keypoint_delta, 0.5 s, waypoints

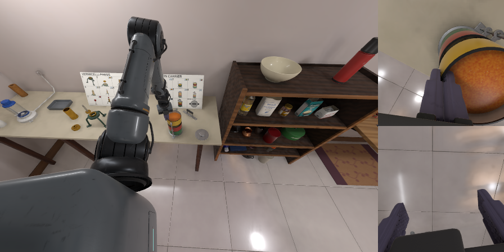R 451 752 -253, 0 100 0, 17 0 -98, 94. L -160 680 604, 0 100 0, 95 0 31, 5. Base. Head 80 52. Camera 1639, 0 79 61, 100 0 0

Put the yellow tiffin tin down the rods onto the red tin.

R500500500 L503500502496500499505500502 B500500500 E500500
